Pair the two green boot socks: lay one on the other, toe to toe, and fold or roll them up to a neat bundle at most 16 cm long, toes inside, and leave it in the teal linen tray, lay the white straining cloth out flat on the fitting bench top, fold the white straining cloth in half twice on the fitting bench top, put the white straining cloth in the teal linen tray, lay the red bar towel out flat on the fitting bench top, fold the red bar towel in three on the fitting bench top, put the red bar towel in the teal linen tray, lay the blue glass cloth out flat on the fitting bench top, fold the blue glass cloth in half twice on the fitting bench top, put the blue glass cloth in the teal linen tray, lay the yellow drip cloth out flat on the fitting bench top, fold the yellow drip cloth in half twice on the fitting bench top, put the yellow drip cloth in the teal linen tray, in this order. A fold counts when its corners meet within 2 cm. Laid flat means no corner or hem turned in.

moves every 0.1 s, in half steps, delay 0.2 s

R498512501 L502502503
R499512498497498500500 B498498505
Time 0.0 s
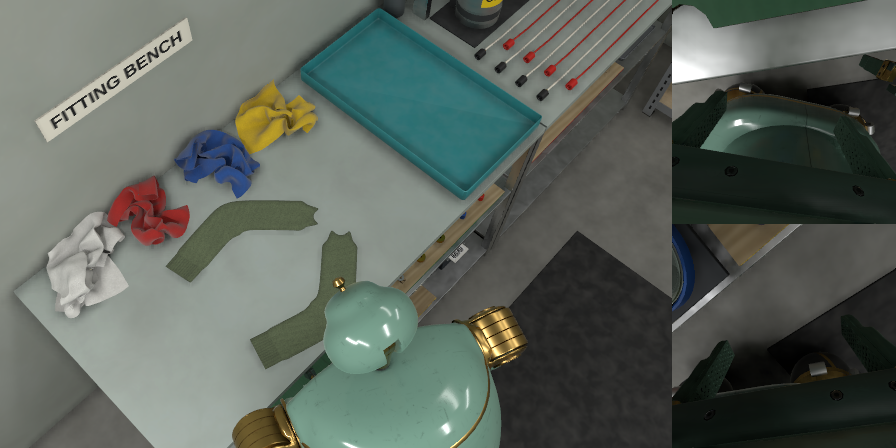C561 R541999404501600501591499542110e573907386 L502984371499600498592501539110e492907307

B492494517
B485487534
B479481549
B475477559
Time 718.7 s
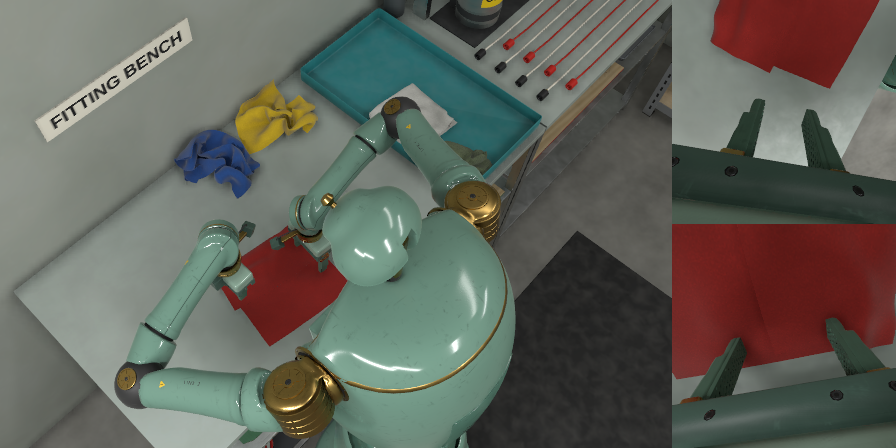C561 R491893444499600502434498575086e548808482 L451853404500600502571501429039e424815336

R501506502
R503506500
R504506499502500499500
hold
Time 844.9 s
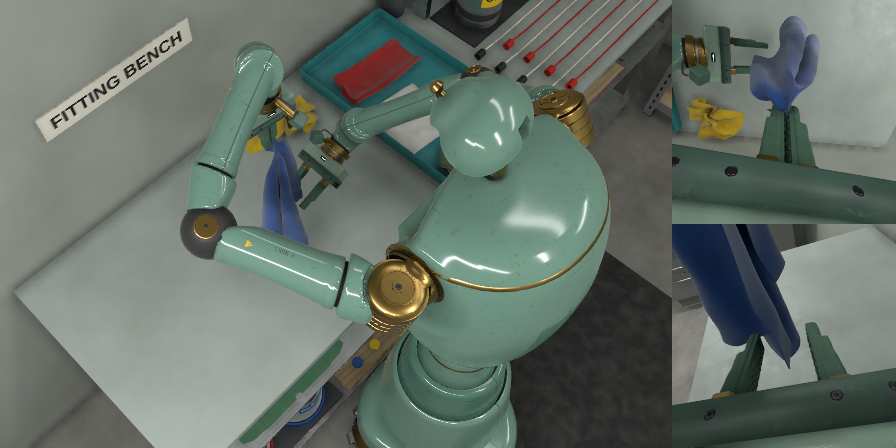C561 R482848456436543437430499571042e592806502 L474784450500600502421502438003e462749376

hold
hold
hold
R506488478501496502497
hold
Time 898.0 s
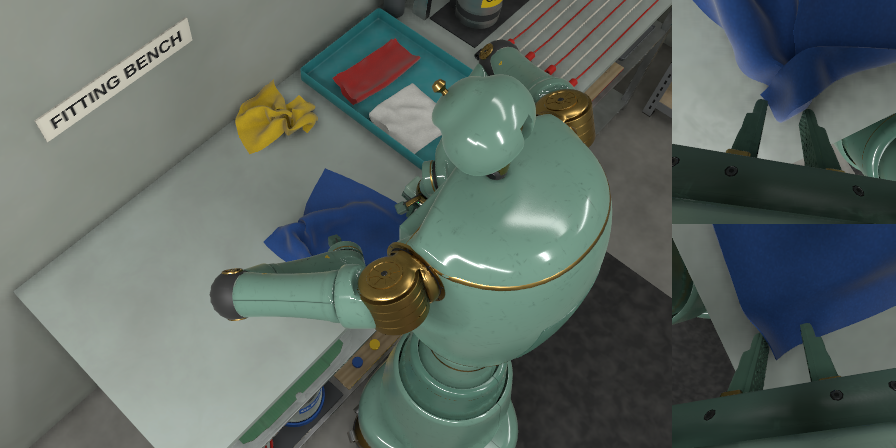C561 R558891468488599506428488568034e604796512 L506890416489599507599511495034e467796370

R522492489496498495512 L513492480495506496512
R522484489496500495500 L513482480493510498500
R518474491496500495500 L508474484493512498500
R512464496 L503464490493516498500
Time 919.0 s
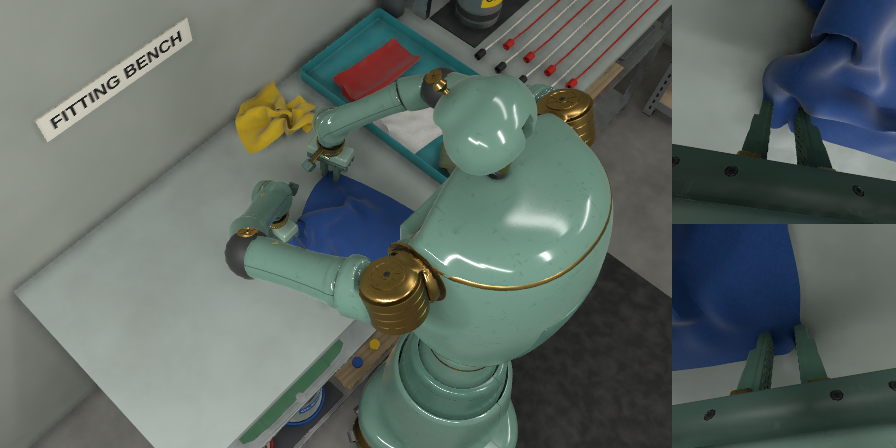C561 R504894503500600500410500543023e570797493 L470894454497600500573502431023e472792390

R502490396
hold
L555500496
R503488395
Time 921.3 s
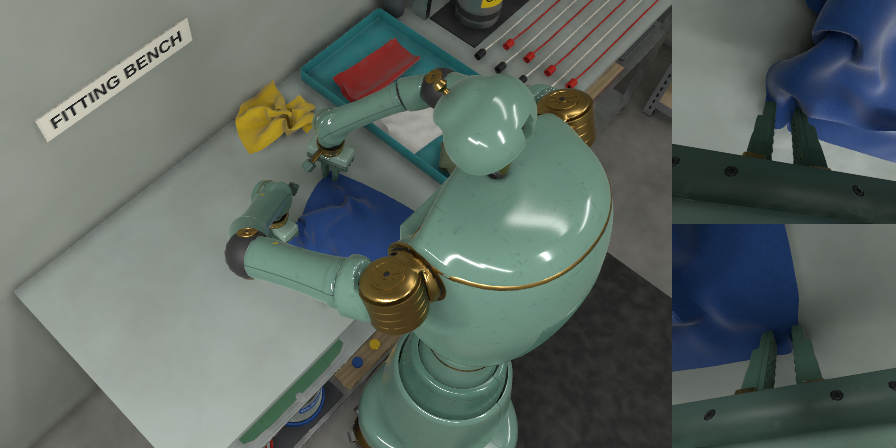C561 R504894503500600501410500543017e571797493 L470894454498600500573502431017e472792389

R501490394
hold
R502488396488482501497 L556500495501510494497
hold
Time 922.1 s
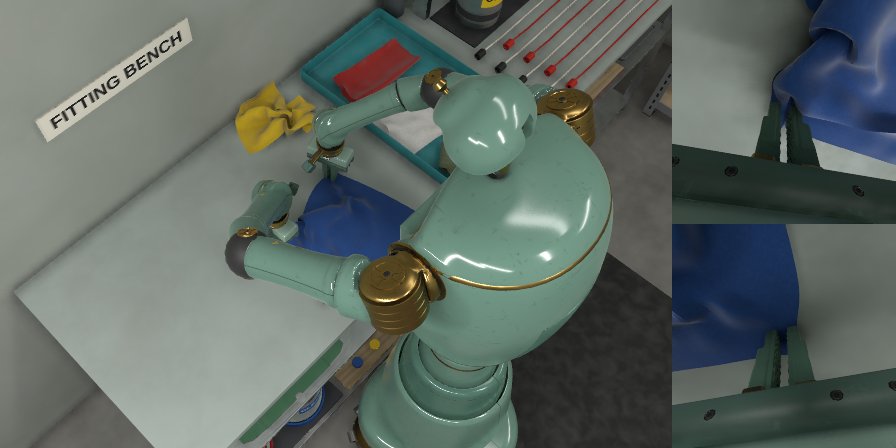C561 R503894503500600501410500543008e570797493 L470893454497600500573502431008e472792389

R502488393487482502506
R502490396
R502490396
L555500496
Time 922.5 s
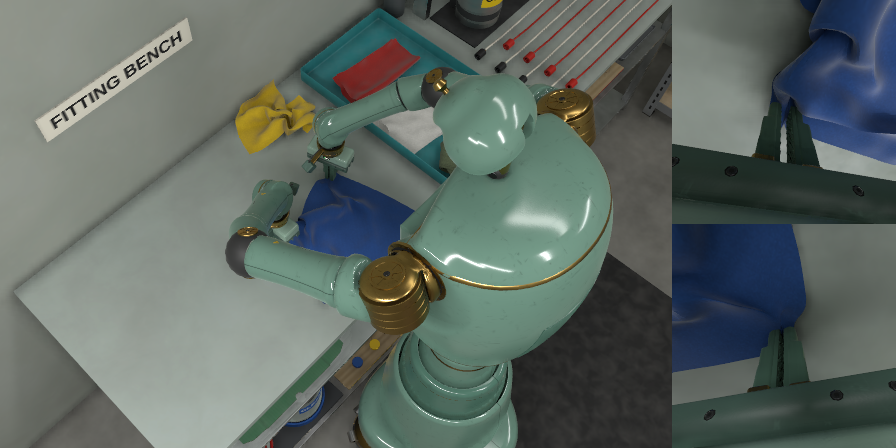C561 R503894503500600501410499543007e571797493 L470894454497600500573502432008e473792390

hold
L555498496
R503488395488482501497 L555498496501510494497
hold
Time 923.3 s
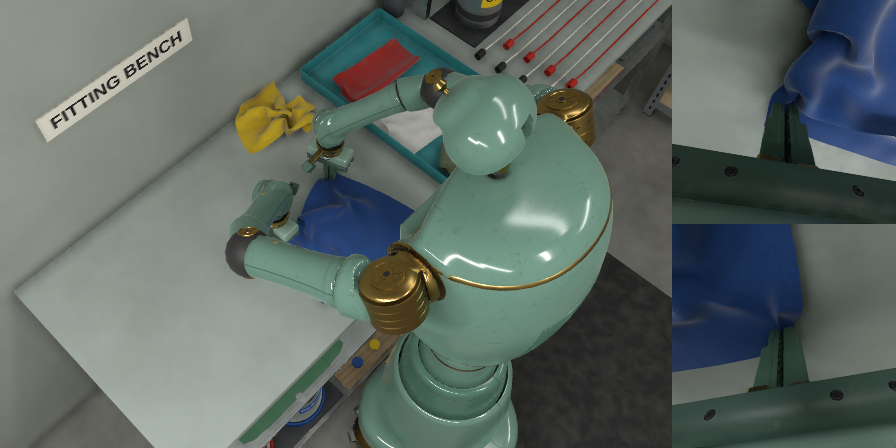C561 R504894503500600501410500543002e570797493 L470893454497600500573502432002e473792390

R502488393
R502488393488482504507 L556500495
hold
L556498495501510494507
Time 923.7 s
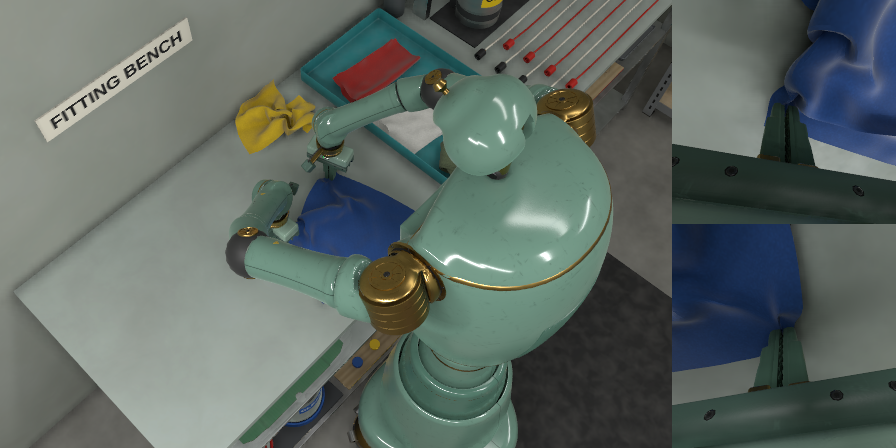C561 R503894503500600501410500543002e570797492 L470894454498600500573502432002e473792390

hold
R502490396
hold
hold
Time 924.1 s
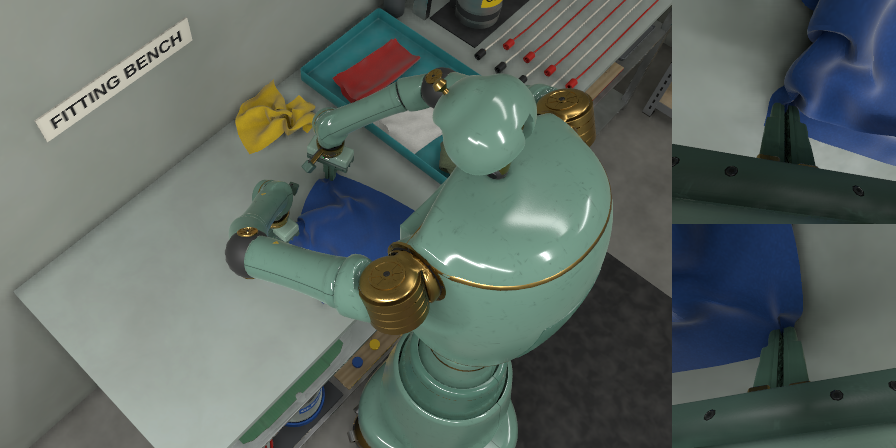C561 R503894503500600501410499543002e571797493 L470893454497600500573502432002e473792390

R504482399490484503500 L554490495
R511472402490488503500 L551480491
R518456411490490503500 L547466490
R525444421491492502500 L546456488498506494500
R529442423493496500500 L546448485498506494500
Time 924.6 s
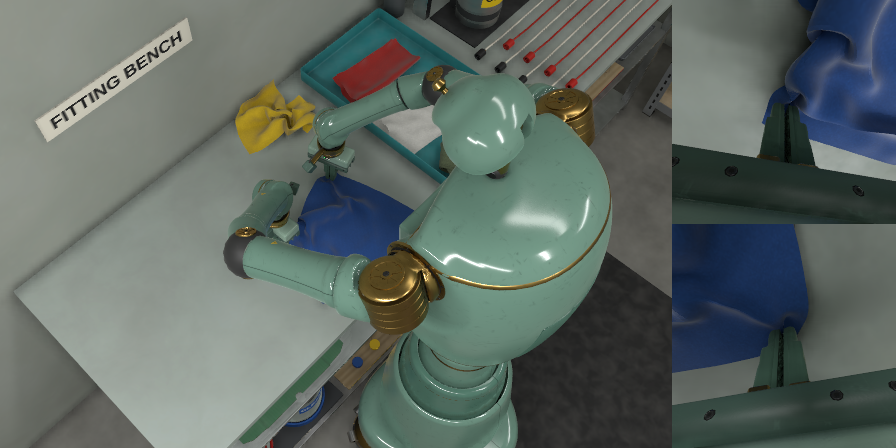C561 R504893502500600501410499544002e572796495 L470892453497600500573502431002e472791389

R530442427492496499500 L546444485
R533442435493496498500 L546444481499508496500
R536444438493498498500 L544446479
R537446442493498498500 L543448478496508495500
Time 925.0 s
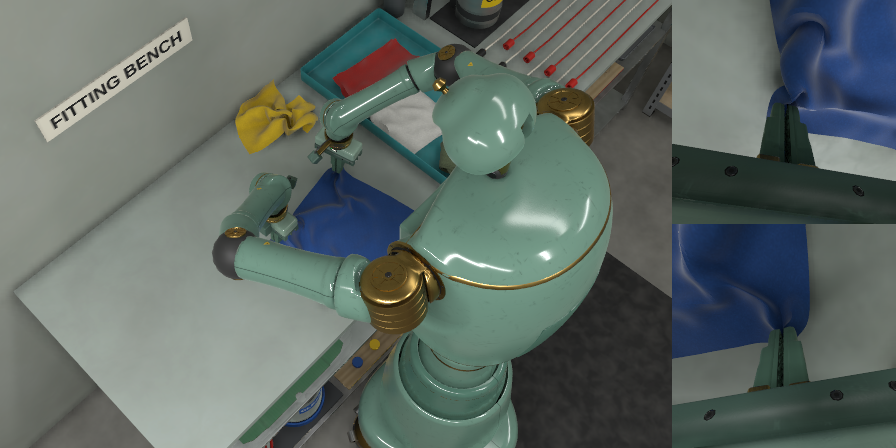C561 R509882502499600502413498550002e578789503 L470883452498600500574502433002e468785385

R536448445493498498500 L542448476e504486519
R536448448495498496500 L541450474
R537448450496500498500e485484496 L541450474
R538448451496500498500 L542448476
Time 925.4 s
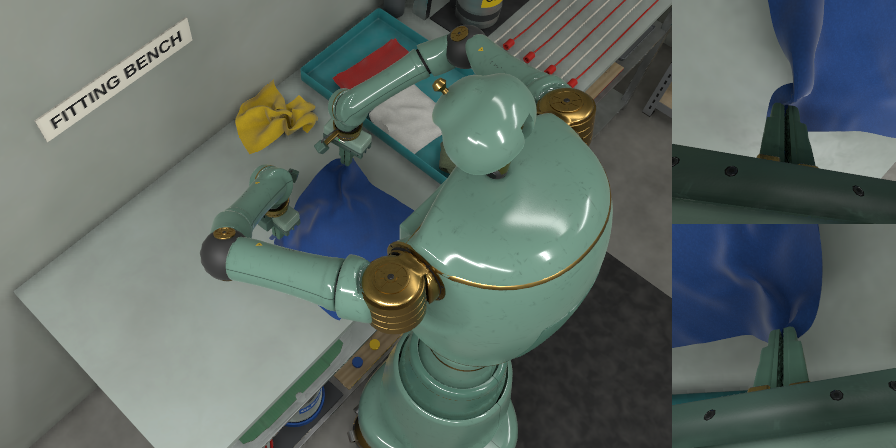C561 R514871500500600501417499556002e584781509 L472871449499600499574501433002e464777381

R538446454498500497500 L543448478496506495500
R539448456496502495500 L539450478
R538450457496504495500 L536448478496506498500
R537452460498504497500 L536450478
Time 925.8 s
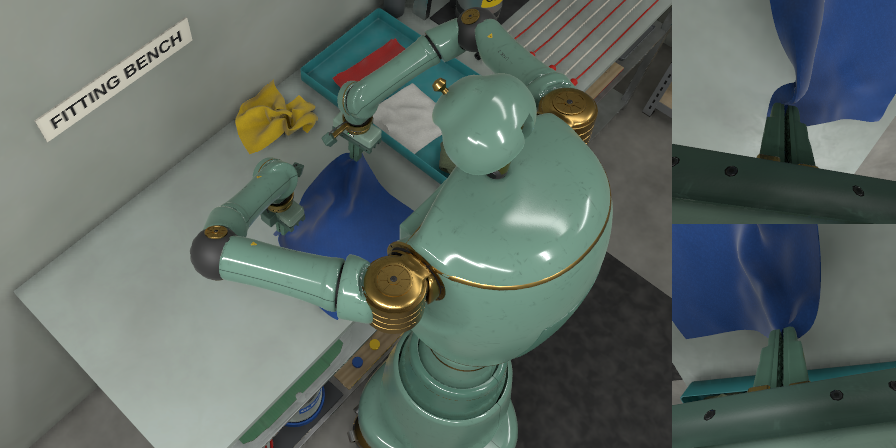C561 R520860496501600501421500561002e588772513 L476860445500600499574500432002e462770378

R538450461498502497500 L536450478
R536450465498500497500 L535452476496504498500
R533450468498498497500 L529454476495504496500
R533452470498498497500 L531456474
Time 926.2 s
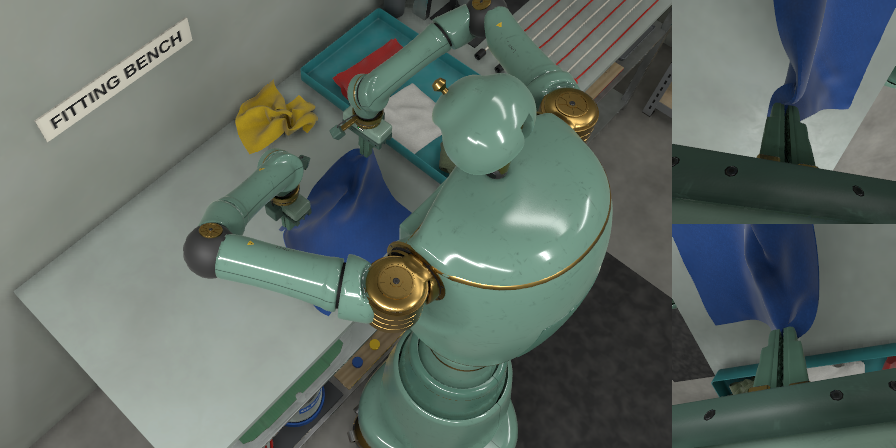C561 R525849491502600500425502566002e592765515 L480849442500600498573499432002e461762375

R534452472498498497500 L534454475
R534454472499498496500 L534452475496504498500
R532452473499500496500 L532452476
R530450473498500497500 L532452476498506497500
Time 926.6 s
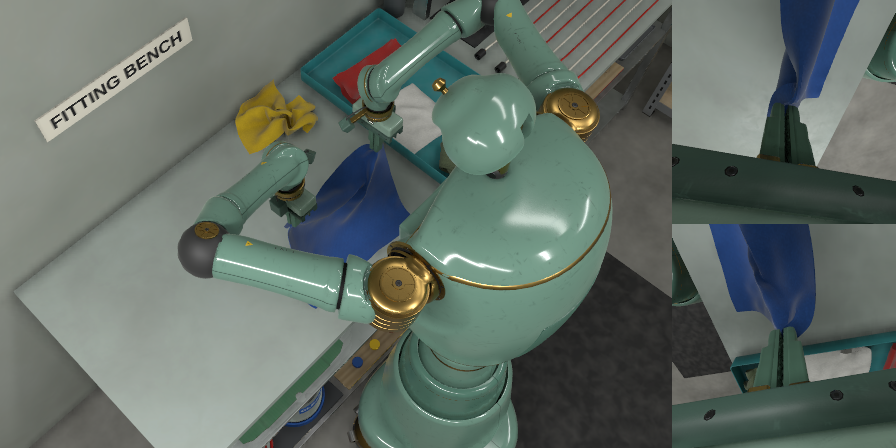C561 R531839487503600498426503567002e596758516 L483839438502600497573497432002e460756371

R531450474498498497500 L532450476498504497500
R531450474498500497500 L533448478496502498500
R531452474498500497500 L533448480496504498500e510478523
R530452477498500497500 L531452482
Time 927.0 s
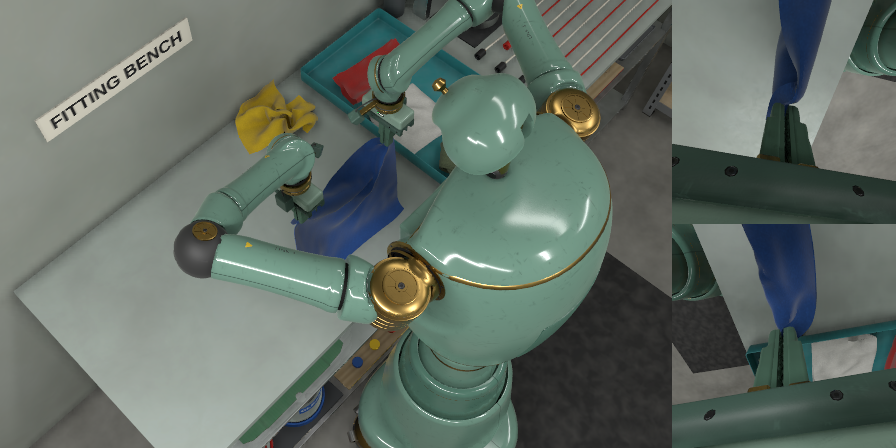C561 R536828484504600497427505568002e600750516 L488828434504600496572495431002e461749368

R532452479498500497500 L530456480
R529456478 L527458482496502498500
R523462480 L525460486
R518468484499500498500 L522468489
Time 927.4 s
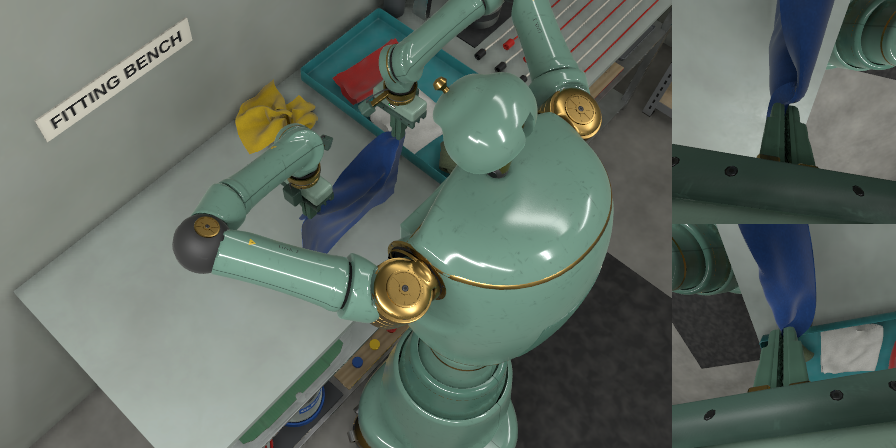C561 R542817480506600495427507568002e605743516 L493817431504600495571493430002e462740366

R514478485 L518480491
R507488490499500498500 L514490495
hold
hold
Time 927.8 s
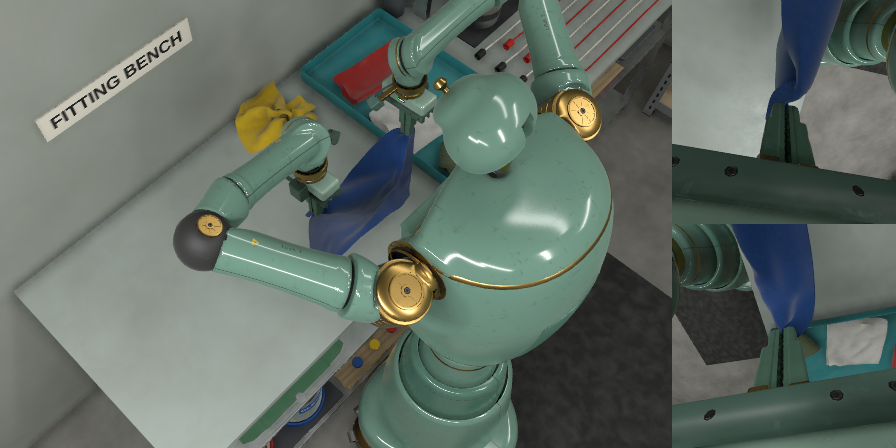C561 R545810477506600495427508568002e607738515 L496810428505600493570491429002e464736364

hold
hold
hold
R501502494 L504500499
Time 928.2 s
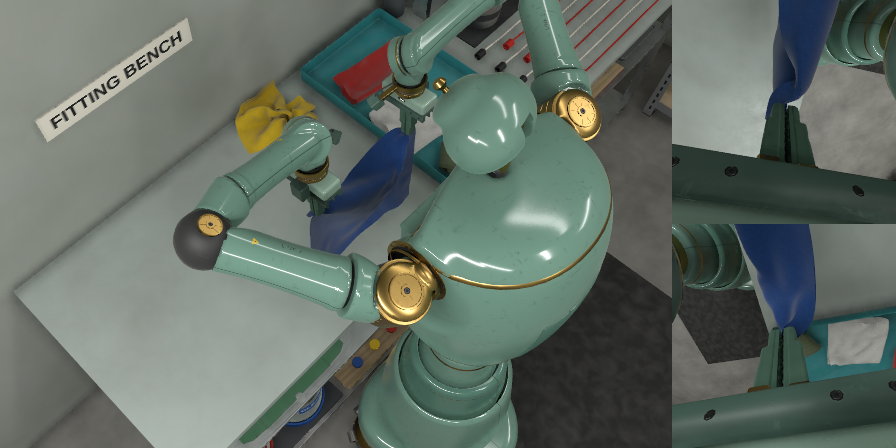C561 R545809477507600494427509568002e607737515 L497810428505600493570491429002e464735364

R501504494
hold
hold
hold
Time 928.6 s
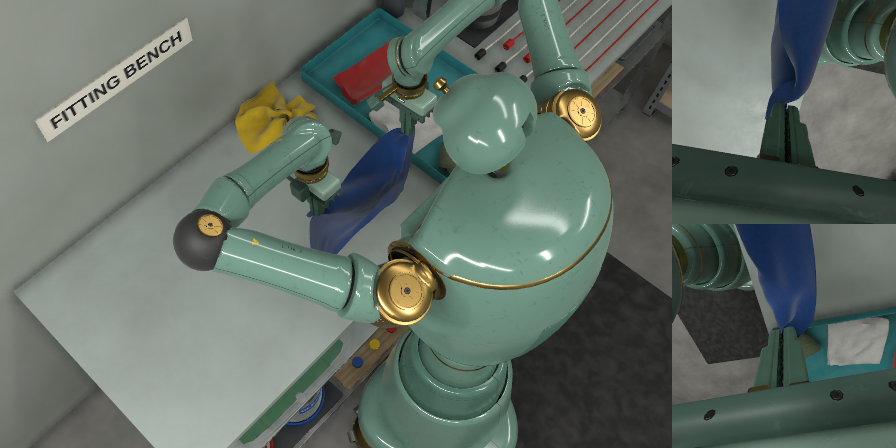C561 R545810477507600494427509568002e607738515 L496810428505600493570491429002e464735364

hold
R505498496 L503500498
R506498498 L501498494
R507498500 L500498493
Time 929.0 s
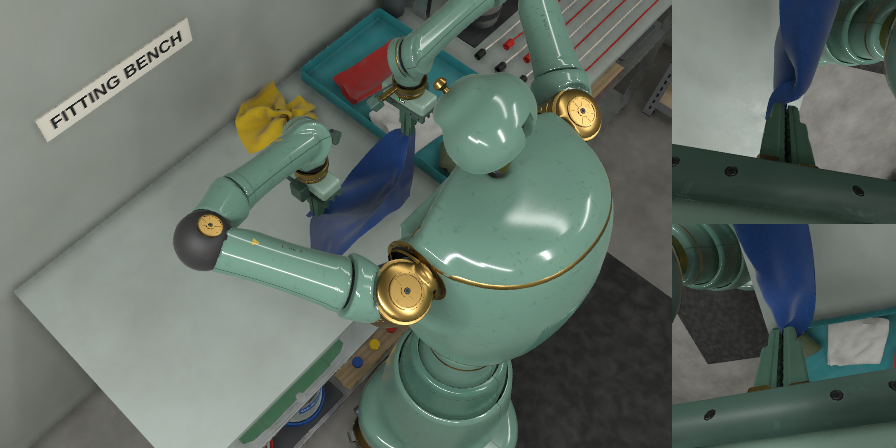C561 R545810477507600494427509568002e607738515 L496810428505600493570491429002e464735364

R506498501 L502498493
R506498501 L502498493
R507498502 L501498494
R508498501499500498500 L501498494
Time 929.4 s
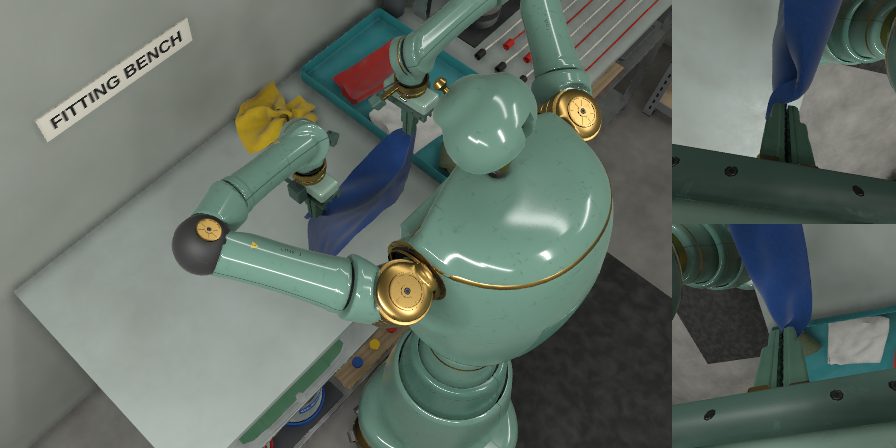C561 R546809477507600494427509568002e608738515 L495810427505600493570491429002e464736362

R508498501 L501496494
R507498502 L498496494
R506498501 L498498494
R506498501 L498498494
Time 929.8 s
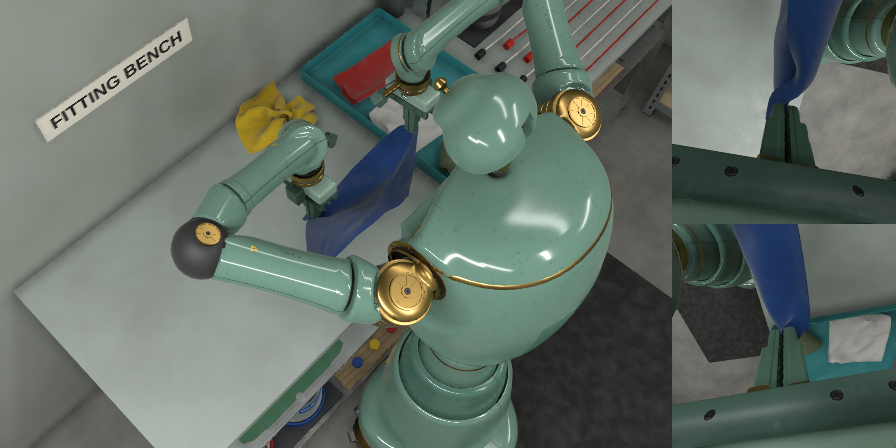C561 R547809479508599494427510568002e610738515 L494809426505600493570491429002e463736361

R507498502 L501498494
R507498502 L501498494
R508498501 L501498494
R507498500 L501498494
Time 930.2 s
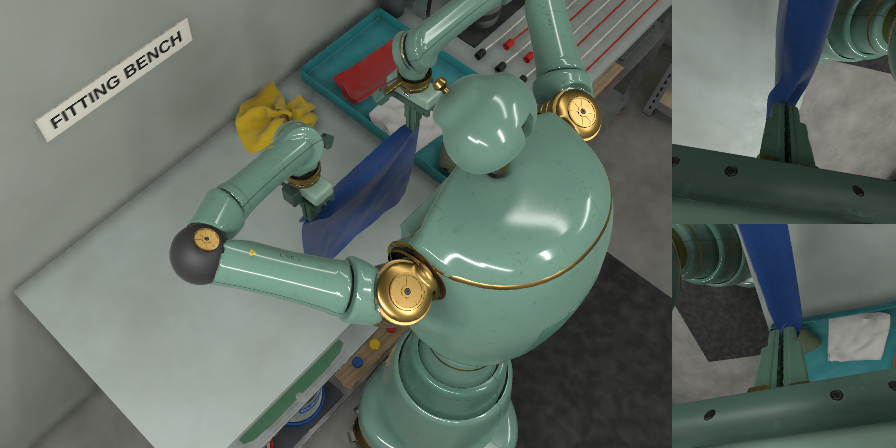C561 R548809480508599494427510568002e612738516 L493809424505600493570491429002e463736359

hold
hold
R506502498 L503502498
hold
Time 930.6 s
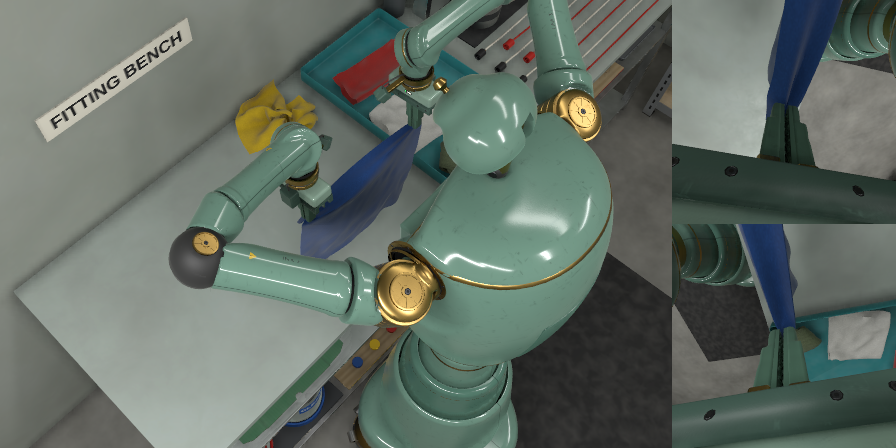C561 R549808481508599494427510568002e613738516 L492808424505600493570491429002e463736357

L506500498
hold
hold
hold
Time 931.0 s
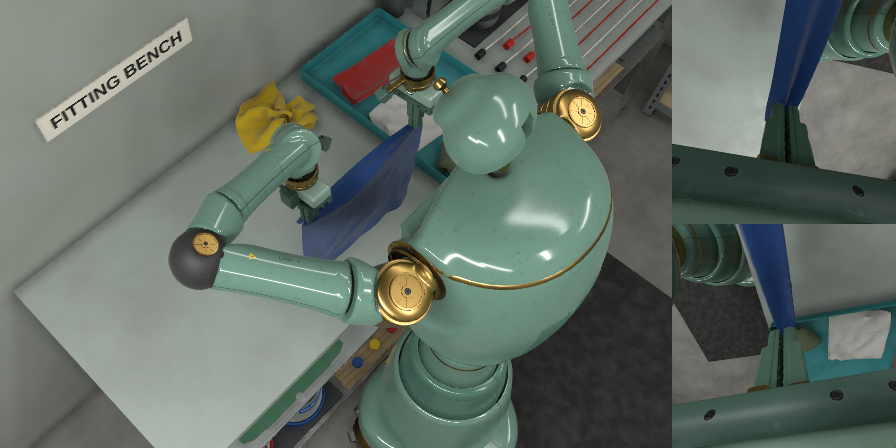C561 R549809481508599494427510568002e614738516 L492809423505600493570491429002e463736357

hold
hold
hold
hold
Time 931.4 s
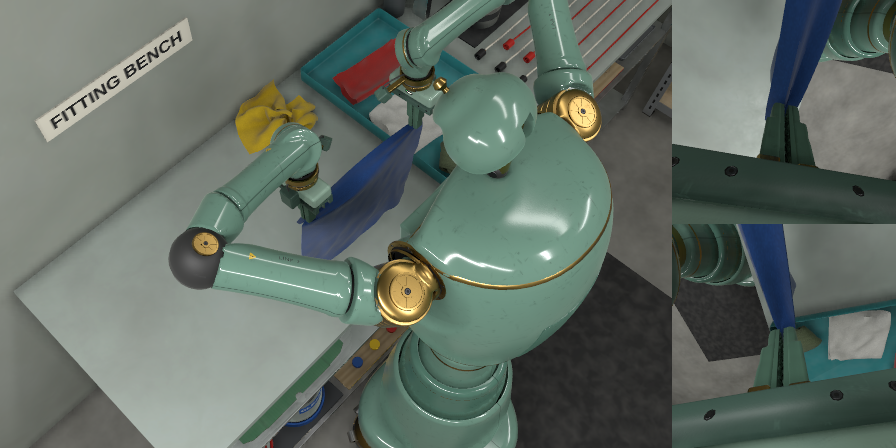C561 R549809481508599494427510568002e613738516 L492809423505600493570491429002e463736357

hold
hold
hold
hold
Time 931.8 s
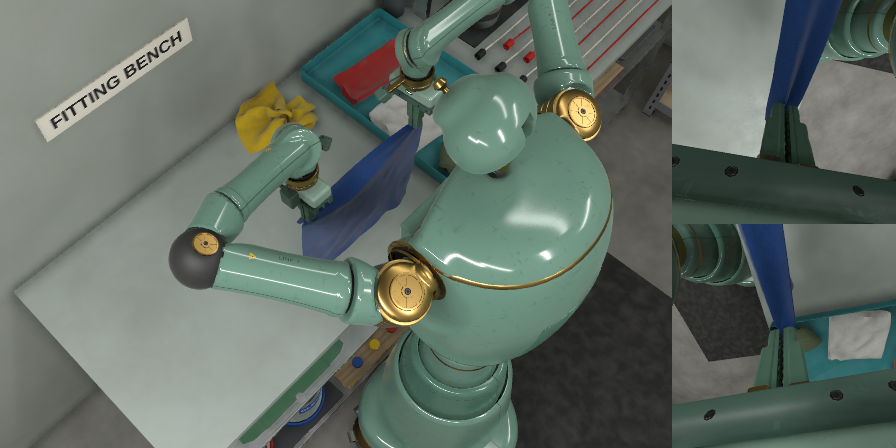C561 R549809481508599494427510568002e613738516 L492809423505600493570491429002e463736357

hold
hold
hold
hold
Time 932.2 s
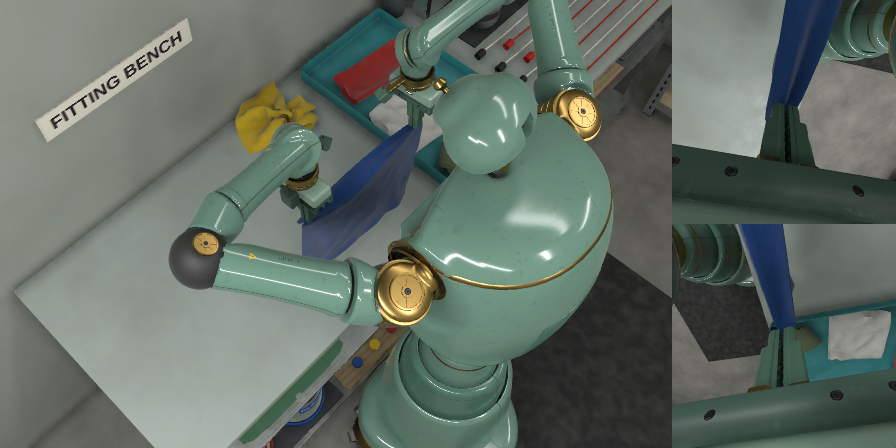C561 R549809481508599494427510568002e613738516 L492809423505600493570491429002e463736357

R502498496
L504498499e488540531
Le481570532
Le480588533
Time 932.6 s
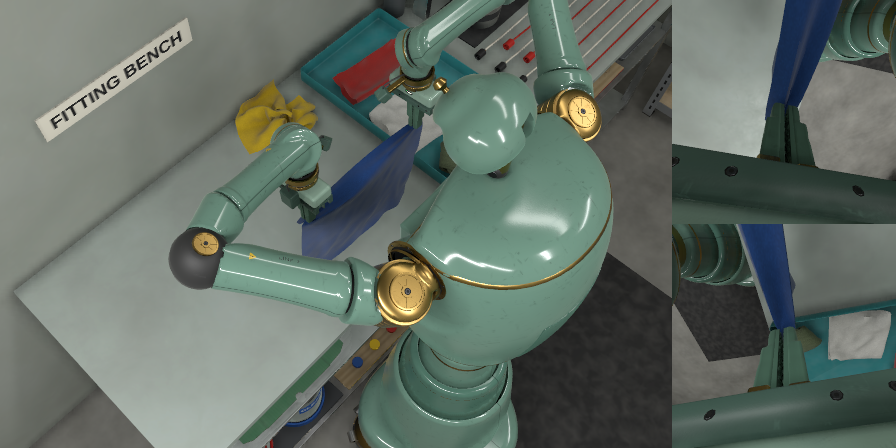C561 R549809481508599494427510568002e613738516 L492809423505600493570491429002e463736357

Le484590532
Le489588536
Le494586535
Le498584537
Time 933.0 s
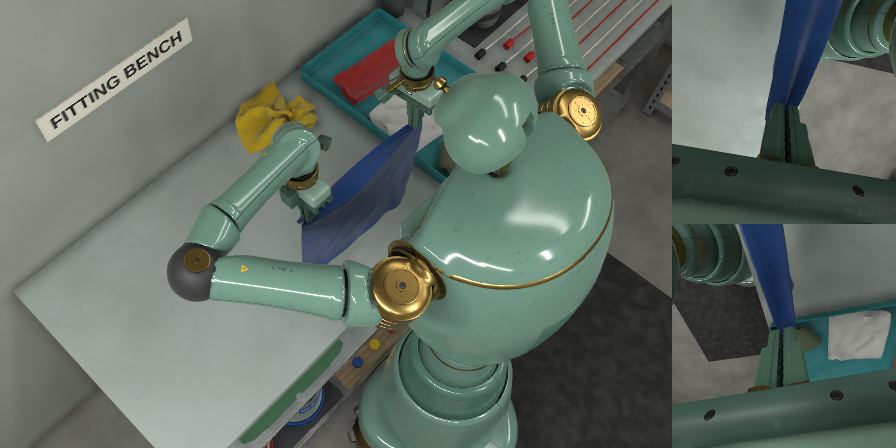C561 R549808481508599494427510568002e613738516 L492808423505600493570491429002e459749357

Le502582539
Le504582539
Le510576540
R507498492500500497500 L510498497500500500500
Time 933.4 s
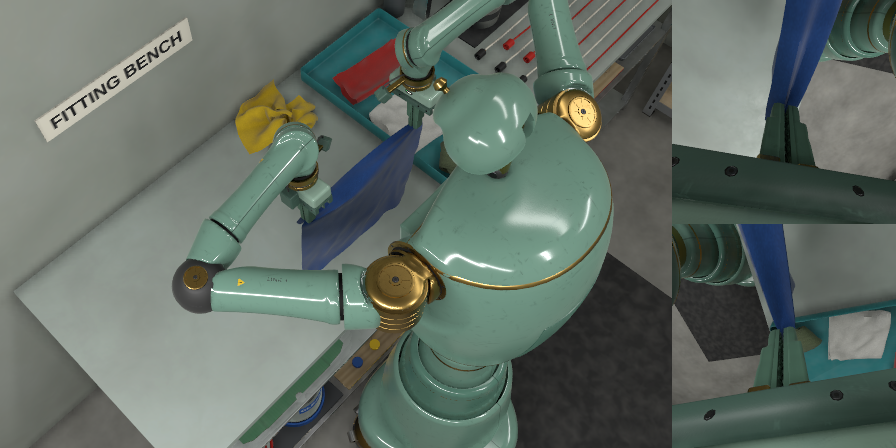C561 R549808481508600494427510568002e613738516 L492809423506600493570491429002e458764359

R514498485 L518498491499500498500
R522500476498500497500 L526498485496500498500
R527502470495500496500 L534498479495500496500
R532502463494500495500 L541498472495500496500
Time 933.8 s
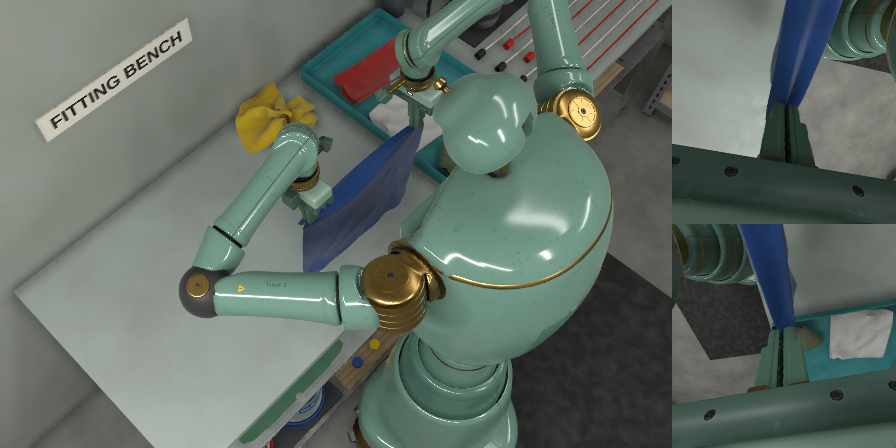C561 R550808480509599494428511568002e613738516 L493809422506599492570490430002e459771361

R539502458495502494500 L545500466495500494500
R540502457495500494500 L545502464495500494500
R537502460492500493500 L546504465494500495500e502524513
R534502459492500493500 L547506470492500493500
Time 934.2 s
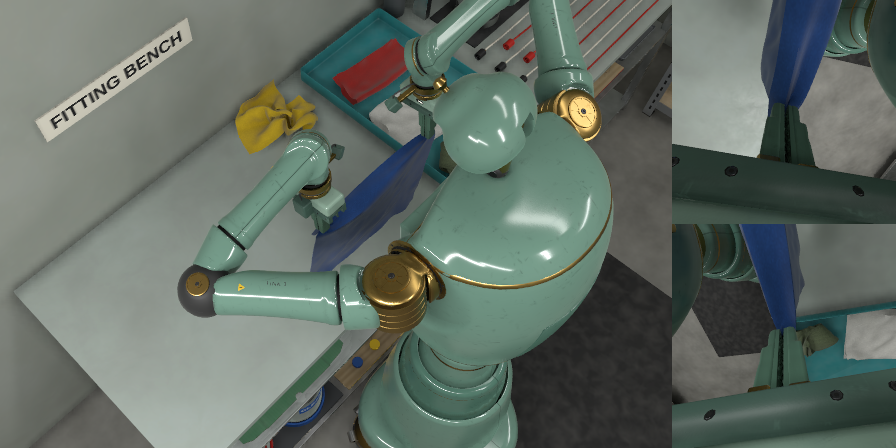C561 R557809473512599490428516568002e614737516 L500809416509599489570485430002e459770360

R538504457495500494500 L548506471492500493500
R540508453495500494500 L549508465495500494500
R540514450494500495500 L553512460495500494500
R536520455494500492500 L551518461492500493500
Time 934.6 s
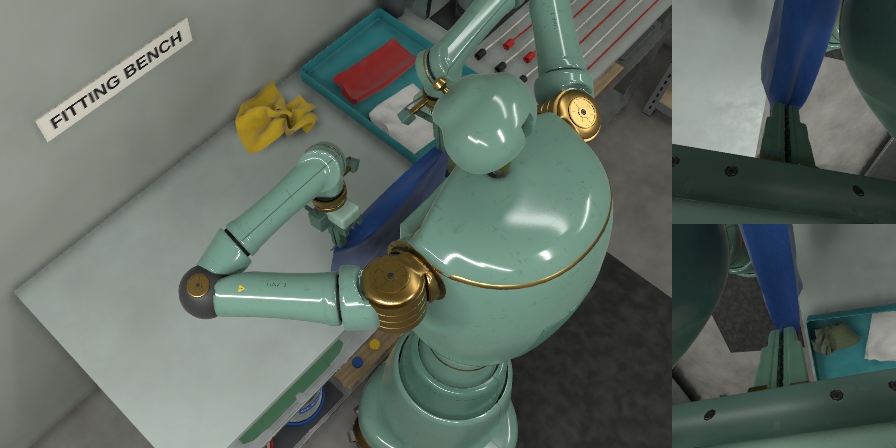C561 R565809465517598486429522567002e614737515 L509810409514598484569479431002e459772360

R532522463493500490500 L544522469491500494500
R532530469493498490500 L535530474494504495500
R529536476497494492500 L528534477e510546493
R529544478499494496500 L522540476500508500500
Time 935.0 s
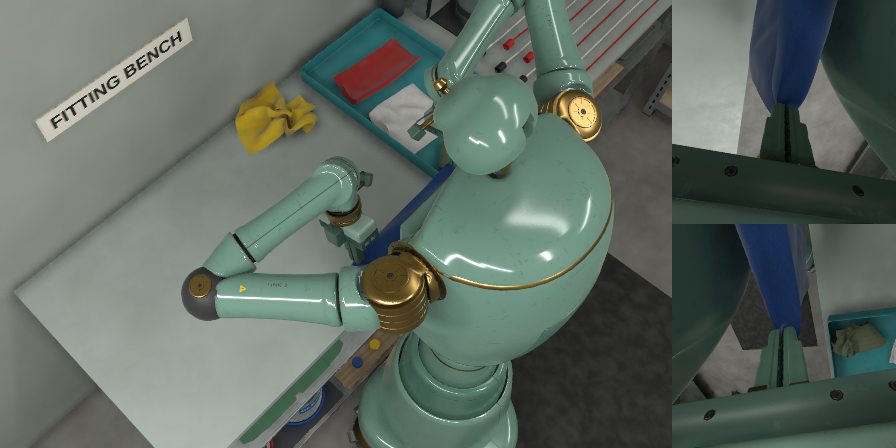C561 R571813457522596481432529567002e611739516 L517814402519596479570472434002e459775361

R528552484 L520546477
R525558486499494498500 L518552481
R522558486 L518554484504508502500
R518556487 L516552485e517552480
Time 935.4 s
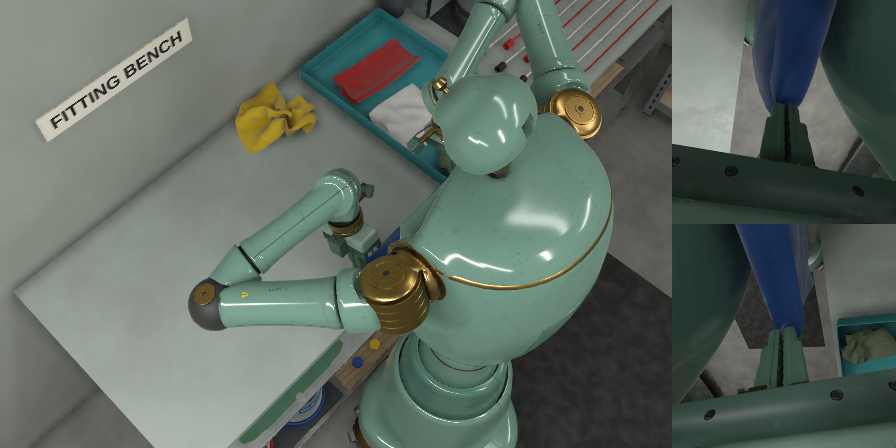C561 R572822456525595479433532567002e607746517 L519823401521595476570469435002e461784359

R514554489502498503500 L515548486504506502500
R506548495504498505500 L510542493504504502500
R498542501505498506500 L501536504505502504500
R485536514 L486532515
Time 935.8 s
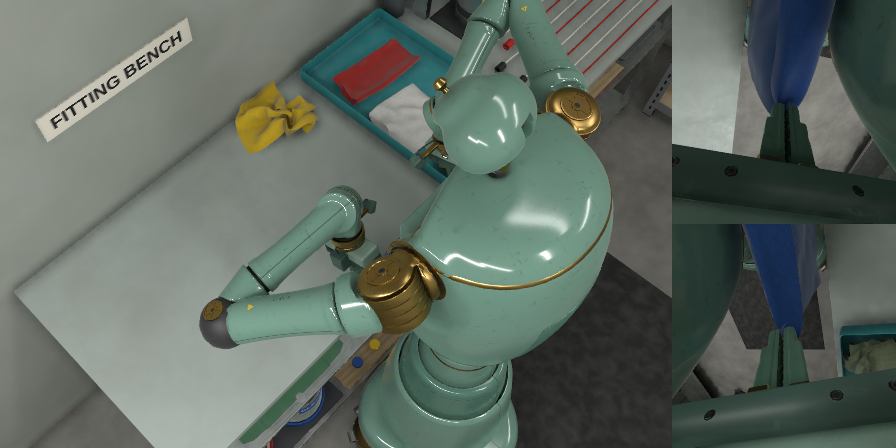C561 R575833455525595479432533565002e605756518 L520834399520595477568470433002e465794355

R475534524 L475534526
R468532531 L467534532
R464532535 L463534538
R465530534501502502500 L464534535e511522522
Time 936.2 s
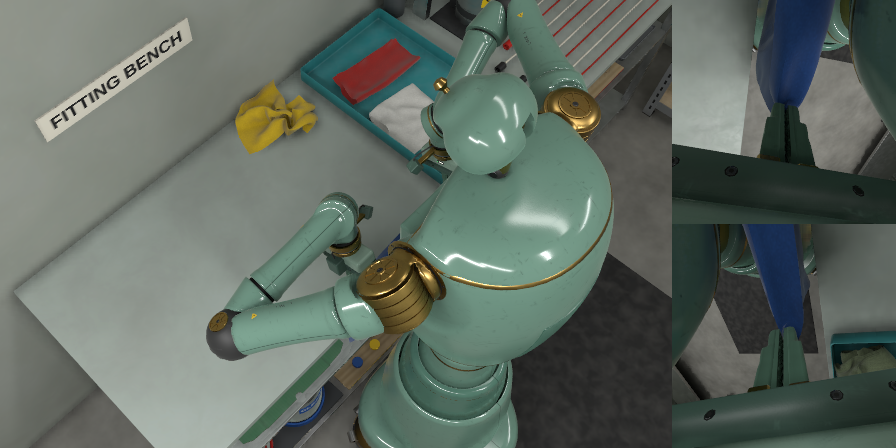C561 R572841457523595480430530565002e605761519 L517841402519596479568472432002e467798352

R468530531 L470534530
R472530529 L473532528
R473530528 L472530529
R472532526 L473528528
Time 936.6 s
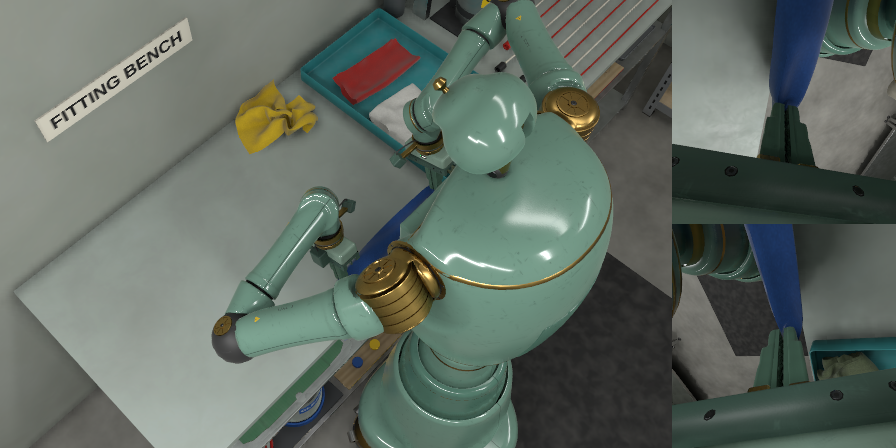C561 R564847465522595480431530566002e605764519 L508848409519596479568471432002e469802352

R472532526 L472528526
R472530526 L472528526
R473530528 L473528528
R473532528 L473528530
